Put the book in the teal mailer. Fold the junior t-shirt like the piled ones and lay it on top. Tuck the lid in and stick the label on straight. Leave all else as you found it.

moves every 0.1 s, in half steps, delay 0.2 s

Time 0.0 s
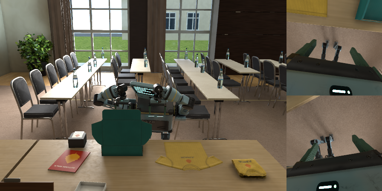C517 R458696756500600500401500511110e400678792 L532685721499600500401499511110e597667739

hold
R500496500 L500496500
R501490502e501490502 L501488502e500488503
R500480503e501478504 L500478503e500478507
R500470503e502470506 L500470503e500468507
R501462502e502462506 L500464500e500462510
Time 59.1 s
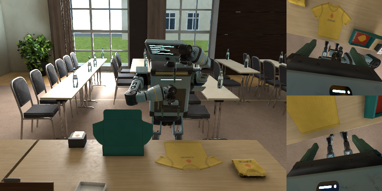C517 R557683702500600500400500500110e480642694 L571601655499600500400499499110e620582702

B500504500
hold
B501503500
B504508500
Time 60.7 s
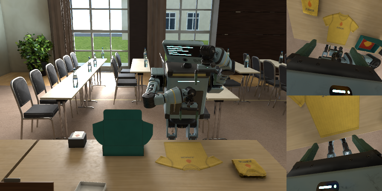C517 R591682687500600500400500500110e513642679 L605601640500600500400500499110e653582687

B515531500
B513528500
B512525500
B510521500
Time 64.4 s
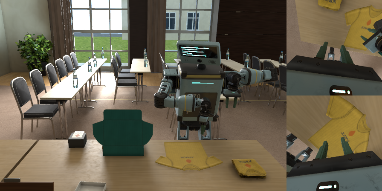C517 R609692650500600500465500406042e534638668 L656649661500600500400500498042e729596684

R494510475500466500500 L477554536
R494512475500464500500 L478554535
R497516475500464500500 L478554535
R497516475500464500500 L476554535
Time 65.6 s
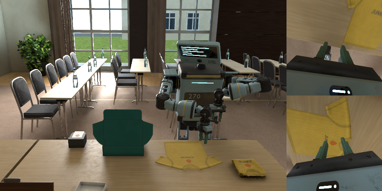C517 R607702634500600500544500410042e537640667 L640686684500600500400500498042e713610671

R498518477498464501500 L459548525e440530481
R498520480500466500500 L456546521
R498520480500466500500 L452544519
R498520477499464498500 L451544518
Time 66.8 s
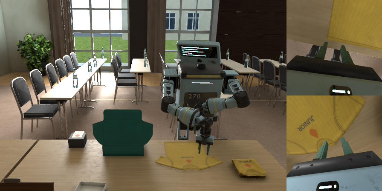C517 R605717619500600500596500472042e547646667 L610717697501600500400501498042e674635665

R498550480500472500500 L479546505
R498538484499480498500 L488534501
R499520491 L494520499
L498506501
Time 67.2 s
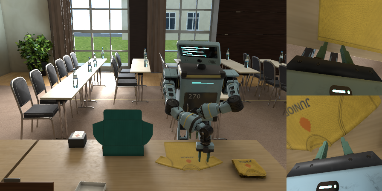C517 R605729614500600501600500496042e555651668 L603729699501600500400501498042e666644667

hold
hold
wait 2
R500502500
hold
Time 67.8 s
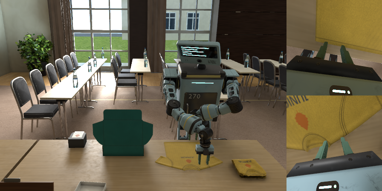C517 R605731613500600500600500500042e556652668 L603731699500600500400500498042e665646668

hold
hold
R501506502500498500500 L500506500
R500512503 L500512497
R499518506 L499516496
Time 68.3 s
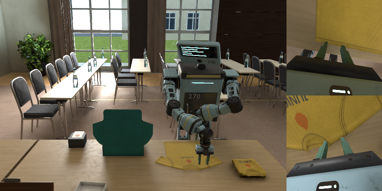C517 R605731613500600500600500500042e556653669 L603731699500600500400500498042e665645668

R501518504501500502500 L498520494501502502500e498506501
R501518504 L499518496
R502512503 L500512497
R500506500 L500506500
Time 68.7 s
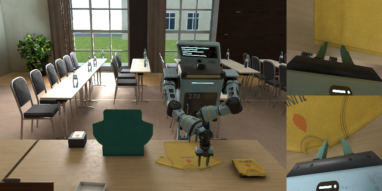C517 R605735614500600501600500501042e558654669 L602735698500600500400500499042e665647668

Re502494499 L500502500
hold
hold
R501500502 L500502500
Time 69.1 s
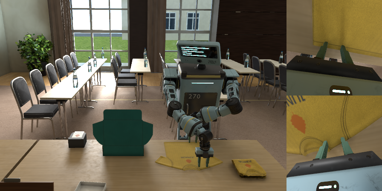C517 R605737614500600500600500501042e558655669 L603736698500600500400500499042e665648669

R501502502
R500506500 L500504500
R500506500 L500506500
R500506500 L500506500
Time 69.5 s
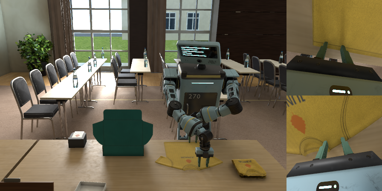C517 R605737614500600500600500501042e558655669 L603737697500600500400500499042e665648669

R500506500 L500504500
R500508500 L500506500
R500508500 L500506500
R500508500 L500506500
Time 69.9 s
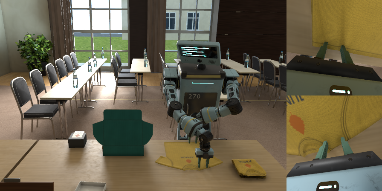C517 R605738614500600500600500501042e559655670 L603738697500600500400500499042e665649669

hold
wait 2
R500506500498500501497 L500504500500500500497
L500504500500500500497
R497506500500500500497 L500504500500500500497
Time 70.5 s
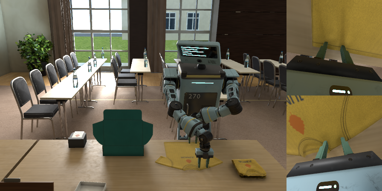C517 R605738614500600501600500501042e560656670 L602738698500600500400500499042e665649669

hold
R497504500500500500497 L502504499500500500497
hold
R497506500501500502497 L502506499500498500497
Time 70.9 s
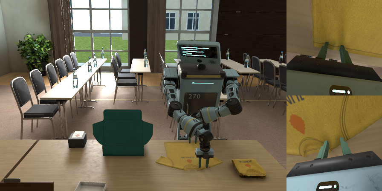C517 R605738614500600500600500501037e559656670 L602738698500600500400500499038e665649669

hold
R497506500500500500497 L502504499500500500497
hold
R497506500498500501497 L500506500500500500497
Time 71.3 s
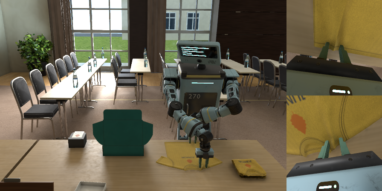C517 R605738614500600501600500501032e560656670 L602738698500600500400500499032e665649669

hold
R498508501500500500497 L502504499500500500497
hold
R496506501501500502497 L500506500500500500497
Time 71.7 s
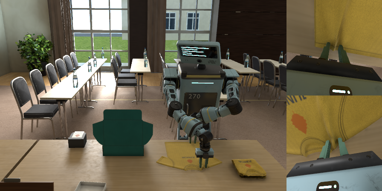C517 R605738614500600500600500501026e559655670 L602738698500600500400500499027e665649669

hold
R498508501500500500497 L502504499500500500497
hold
R497506500500500500497 L500506500500500500497
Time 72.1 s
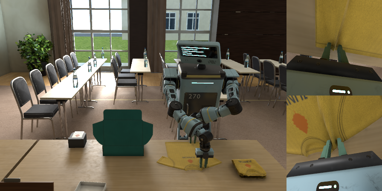C517 R605738614500600500600500501021e560656670 L602738698500600500400500499022e665649669

hold
R498508501500500500497 L502504499502500499497
hold
R497506500501500502497 L500506500500500500497
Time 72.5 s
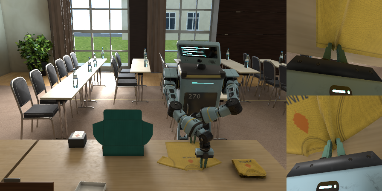C517 R605738614500600500600500501016e559656670 L602738698499600500400499499018e665649669

hold
R498508501500500500497 L502506499500500500497
hold
R498506501500500500497 L502504499500500500497
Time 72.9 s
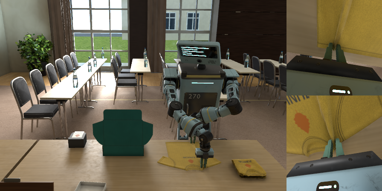C517 R605738614500600500600500501011e560656670 L602738698500600500400500499013e665649669

hold
R497508500 L502506499500500500497
hold
hold
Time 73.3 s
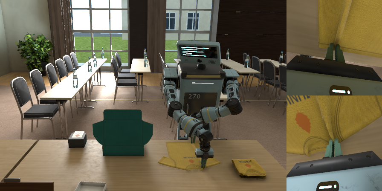C517 R605738614500600500600500501005e559656670 L602738698499600500400499499008e665649669

R498508501500500500506
hold
L500506500500500500506
R498506501
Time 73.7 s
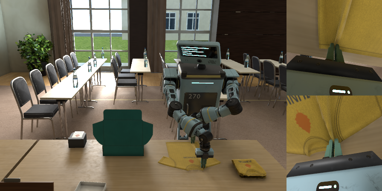C517 R605738614500600500600500501005e559656670 L602738698499600500400499499005e665649669

hold
L502504499
R498508501
hold
L500506500
hold
R498506501
hold
R497508500
L502504499
hold
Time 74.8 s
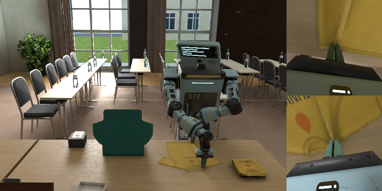C517 R605738614500600500600500501005e559656670 L602738698499600500400499499005e665649669

hold
hold
R498506501500498500490 L500506500500496497490
hold
R498502501501498502500 L502502499
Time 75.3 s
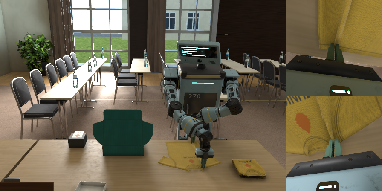C517 R605738614500600500600500502005e559656670 L602738698499600500400499499005e665649669

R498498501 L502498499500498500500
R499490498 L502490499
R499480498 L500480500
R500470500 L500470500
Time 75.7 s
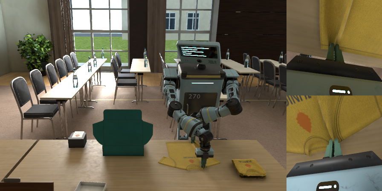C517 R605738614499600500600501503004e559655669 L603737697500600500400500497004e665649669

R498462501 L500462500
R500456500 L500454500
R501450502 L500450500e501464492
R501444502 L500446500
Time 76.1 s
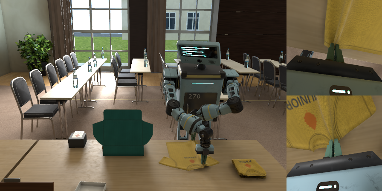C517 R605730614499600500600501503004e556652668 L602730697500600500400500497004e666646668

R500444500 L500444500
R500454500 L500452500
R500462500 L500462500
R501478502 L500478500
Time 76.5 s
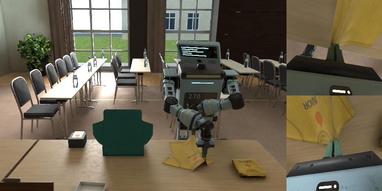C517 R605718614499600500600501503004e551646667 L602718697500600500400500497004e667638666

hold
R500500500
hold
hold
hold
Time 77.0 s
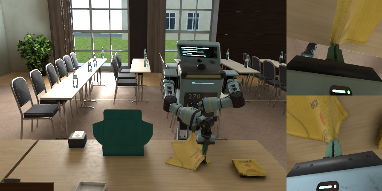C517 R605714614499600500600501503004e550644666 L602714697500600500400500497004e668635665

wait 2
R500496500499500498500 L501498502
R500490500499498498500 L501492502
R499480498e495484496 L500482500
R500472500e495480496 L500474500
R500464500e493480497 L500464500
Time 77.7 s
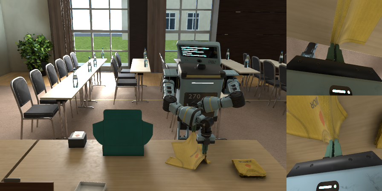C517 R605712614500600500600500504004e549643666 L603712698500600500400500497004e668635665

R500458500e492478496 L500458500
R497452500500502500500e488474497 L502452499499502498500
R494448502500504500500e486474498 L506448501499504498500
R489440498499508498500e480470500 L510442500500506500500
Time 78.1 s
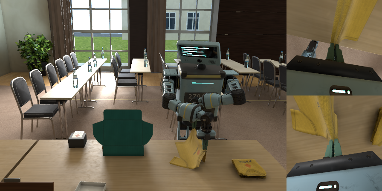C517 R605704614500600499600500503004e548638665 L603704698500600500400500497004e669630665

R484438499499512498500e476468500 L513438498497510500500
R477438499497514500500 L519436496497514500500
R472434495497516500500 L523434491497518500500
R469432491497520500500 L526434484496522498500
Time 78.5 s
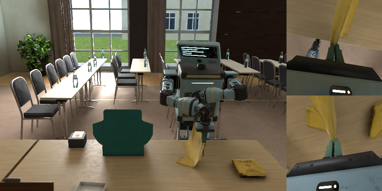C517 R602691614501600498600499496004e543632665 L605691697500600498400500503004e671622664

R465434488496524501500 L531436478496524498500e538450505
R460436485494526499500 L532438469494524499500
R458438483493528497500 L535438463493526497500
R454442484493530497500 L537442456493530497500
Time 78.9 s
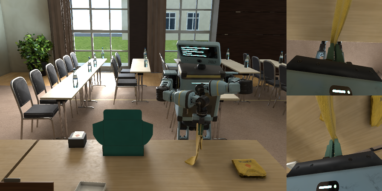C517 R594676611500600495598499480004e537625666 L611676693500600495402501520004e679612664

R452444481493530497500 L539444448493532497500
R452450481495532496500 L538450443494532495500
R452454481493534497500e474472511 L538456436494534495500
R454462484492534496500 L538462429492534496500
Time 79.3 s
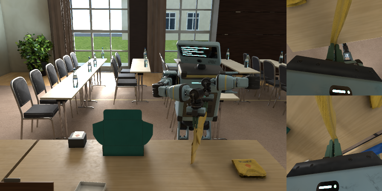C517 R586664608501599490592495462004e530619668 L618664685500600490408504539004e692605666

R455470485492536496500 L538470426491534494500
R455478485492536496500 L535478418491536494500
R456486487493536493500 L533486415491536494500
R460496489493536493500 L530496412493536493500e529506509
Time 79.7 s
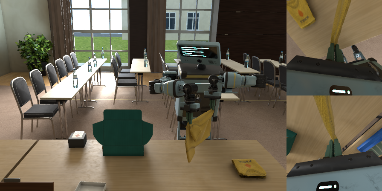C517 R574655604500599484576489436004e524615670 L628655668501599484423511563004e703603669

R463500492493534493500 L528500411491536491500
R465498493493534493500 L524500409491536491500
R469502495493534493500 L521502409491534491500
R475500496491532491500 L516498410491532491500
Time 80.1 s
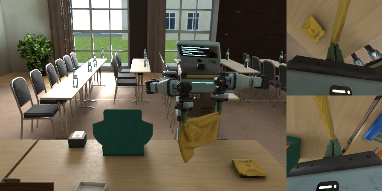C517 R565654601501598478556481419004e518615673 L635654648501598478444518581004e710605671

R478500496493530490500 L513500412493532493500
R480500497494528492500 L510500414493530493500e489502495
R483500497494528492500 L508500418491528491500e484498494
R487500499494526492500 L505498425493526493500e481500494
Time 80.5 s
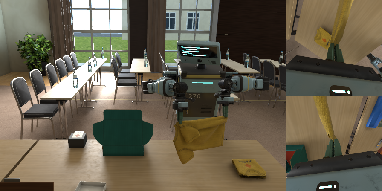C517 R560654600501596472533473409004e513616676 L639654628501596474467525591004e710607670

R490500500495522493500 L502498430493524493500
R494498499495520493500 L500500438493520493500
R494500499495518493500 L499502447495518493500
R494500499497514495500 L499500454497516495500
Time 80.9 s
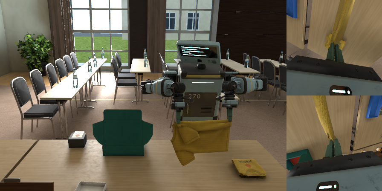C517 R557654600501595468514469406004e510617678 L641653612501595469486531594004e706608669

R497500500498512497500 L498500462498512497500
R500500500499508498500 L497500475498508497500
R500500500499504498500 L500500486
L500498493497502500500
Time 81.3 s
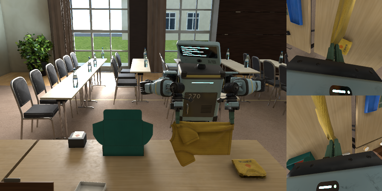C517 R556653600501594466504466406004e509618678 L640653603501594467496533594004e701609667

hold
hold
hold
hold
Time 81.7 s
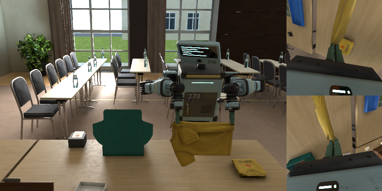C517 R556653600501594466502466406004e509618679 L640653601501594465498535594004e700609667

hold
hold
hold
hold
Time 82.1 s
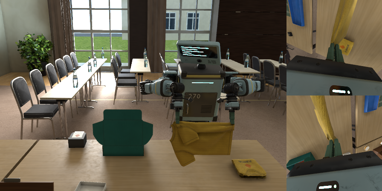C517 R556654600501594466502466406004e509618679 L640653601501594465498535594004e700609667

hold
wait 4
R500510500500502500500 L501512502501502502500
R501520502e499502498 L500522503
R502530506e492506503 L499530506
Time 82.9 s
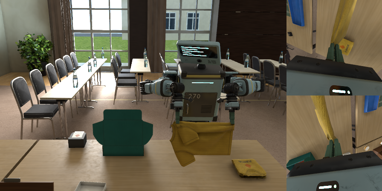C517 R556654600501594466502465406004e509618679 L640653601501594466498535594004e700609667

R499532513 L501534512
R498536521 L499536523e514510502
R501538532 L499538533e518508504
R501536539 L501536539
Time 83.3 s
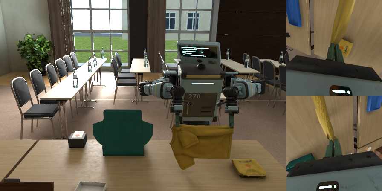C517 R556660602501594465501465406004e507620679 L640661603500594466499534594004e702612667

R500538544 L501536543
R500534544 L501534546
R500534544 L500532544
R500532544 L500532544
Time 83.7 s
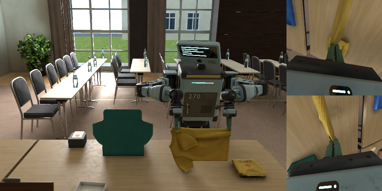C517 R557669611501594465501465406004e502623684 L640669612500594466499534594004e707615668

R500534544 L500534544
R499534543 L500534544
R500534544 L500532544
R500534542 L499534543e510508503
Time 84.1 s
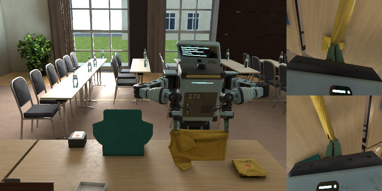C517 R556675619501594465501465406004e497627688 L640675620500594466499534594004e711618669

R500536542 L500536542
R499538540 L499536540
R499536540 L500536542
R499536540e487508517 L499536540
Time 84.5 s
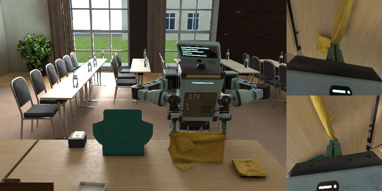C517 R556684630501594465501465406004e493630693 L640684631500594466499534594004e713621669

R501538539e487508517 L499538540
R501540539 L499538540
R499538540498500501500 L501536539498500501500
R499538540 L501538539
